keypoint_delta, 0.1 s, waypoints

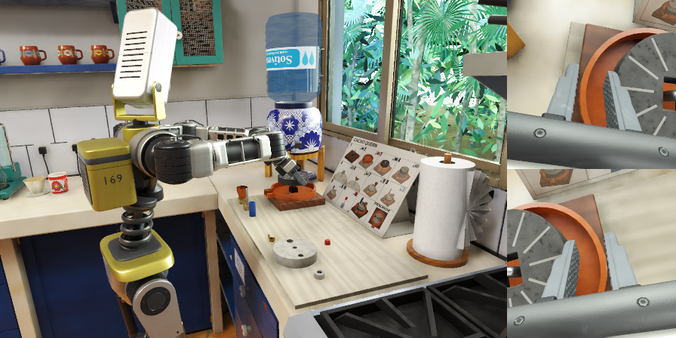R 177 408 1273, 62 77 15, 24 0 -97, 27. L 127 408 1440, 62 77 16, 25 0 -97, 26. Base. Camera 531, -1 27 96, 100 4 0

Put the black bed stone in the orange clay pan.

R493509506495498515500501507 L503510487505496484506499494 B500500500
